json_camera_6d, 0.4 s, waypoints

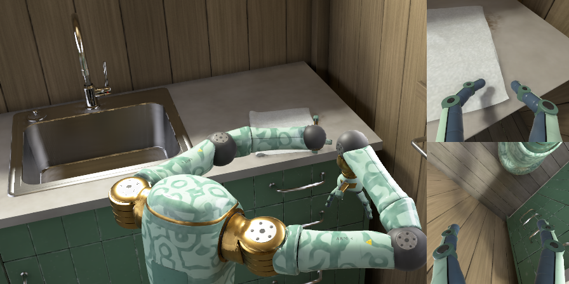R 309 154 1376, 7 85 52, -86 -21 47, 83, tips 0 -50 96, 0 49 97. L 300 0 1733, 23 7 97, 97 7 -24, 28, tips 0 20 96, 0 -19 97. Camera 1856, -7 -85 -52
{"right": {"position": [0.309, 0.154, 1.376], "rotation": [-0.510, 0.478, -0.715, -0.857, -0.213, 0.468], "gripper": 0.083, "thumb": [0.000, -0.050, 0.096], "index": [0.000, 0.049, 0.097]}, "left": {"position": [0.300, 0.000, 1.733], "rotation": [0.082, -0.995, 0.051, 0.969, 0.068, -0.238], "gripper": 0.028, "thumb": [0.000, 0.020, 0.096], "index": [0.000, -0.019, 0.097]}}

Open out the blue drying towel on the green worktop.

{"right": {"position": [0.309, 0.154, 1.376], "rotation": [-0.510, 0.478, -0.715, -0.857, -0.214, 0.468], "gripper": 0.083, "thumb": [0.000, -0.049, 0.096], "index": [0.000, 0.049, 0.097]}, "left": {"position": [0.301, 0.009, 1.730], "rotation": [0.232, -0.970, 0.071, 0.887, 0.181, -0.425], "gripper": 0.028, "thumb": [0.000, 0.020, 0.096], "index": [0.000, -0.020, 0.097]}}
